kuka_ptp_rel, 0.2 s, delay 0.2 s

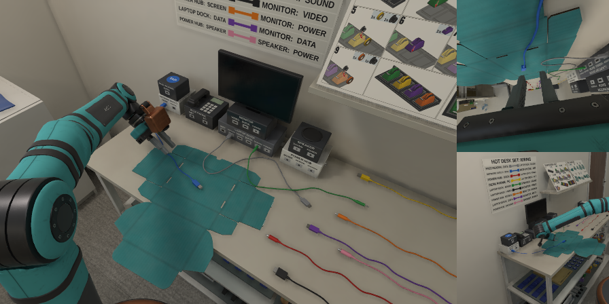R joints -47 11 101 -40 99 129, 570 339 904, 18 -74 -65, 97 23 1, 26. Camera 226 -213 1555, 53 43 -73, 66 -76 3

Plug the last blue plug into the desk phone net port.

PTP_REL {A1 0.57, A2 -0.22, A3 0.33, A4 0.88, A5 1.09, A6 1.34}
